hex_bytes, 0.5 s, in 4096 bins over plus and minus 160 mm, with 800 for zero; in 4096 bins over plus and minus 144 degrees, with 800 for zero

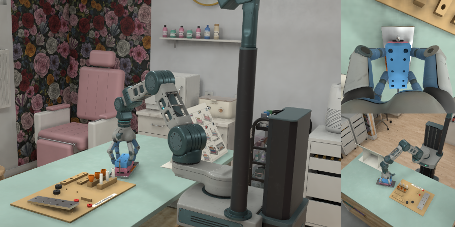R -201 611 1912, 0 100 0, -59 0 81, 79, tips 0 -49 157, 49 0 157, 0 49 157, -49 0 157. Base. Camera 1522, 1 20 98, 100 -3 0

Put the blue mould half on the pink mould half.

7FA80183680080080076380070C82D9538008498009518456AC800848800800800
